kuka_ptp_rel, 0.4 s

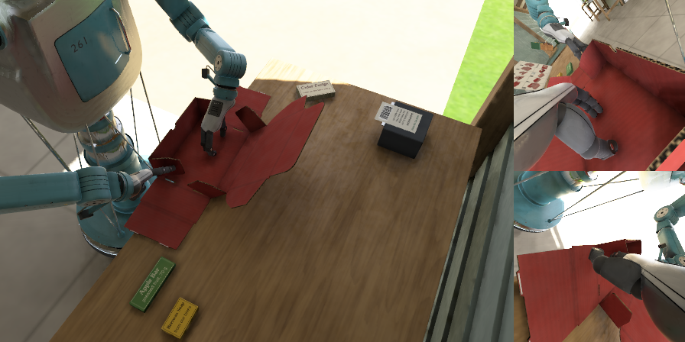R joints 78 64 -108 112 94 -22 -95, 426 -207 830, 58 12 -81, -39 91 -15, 46, tips 62 86 76, 26 143 97, 4 149 107. L joints 31 16 -37 94 54 -76 -53, 430 40 797, 7 -1 -100, -2 100 -1, 55, tips 15 -13 124, 21 -83 125, 4 -84 125. Torso joints 315. Base. Camera 857 -576 1689, -26 52 -81, 90 43 0

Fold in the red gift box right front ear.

R: PTP_REL {A1 2.20, A2 -6.75, A3 -2.07, A4 -2.14, A5 -0.82, A6 -0.30, A7 3.34}
R: GRIP(50.1)
R: SET_middle({middle_x -1.9, middle_y 5.8, middle_z -7.5})
L: PTP_REL {A1 0.03, A2 0.06, A3 0.02, A4 0.29, A5 -0.02, A6 -0.14, A7 0.19}
L: GRIP(57.4)
SET_torso({t1 -1.0})
